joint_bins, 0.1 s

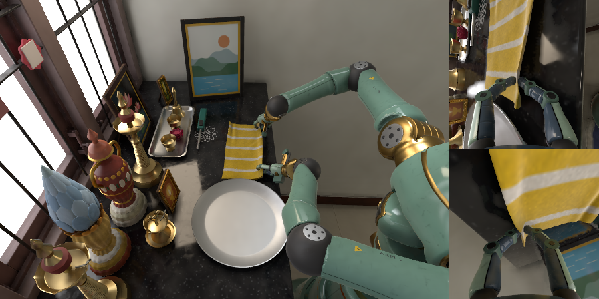R joints 23 93 -38 109 55 -69 32, 331 -465 14, 24 -42 -87, 96 0 27, 0, tips 0 -7 98, 0 4 98. L joints 84 -17 -108 89 -150 63 -63, 331 -261 13, 58 -50 -65, -75 0 -66, 1, tips 0 -2 95, 0 -14 96. Torso joints 463. Camera 421 257 644, 4 -69 -72, -100 -4 -1

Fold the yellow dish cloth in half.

128 128 128 128 128 128 128 0 128 126 128 128 130 128 128 128 128 128 128 128 128 0 128 130 129 128 127 129 128
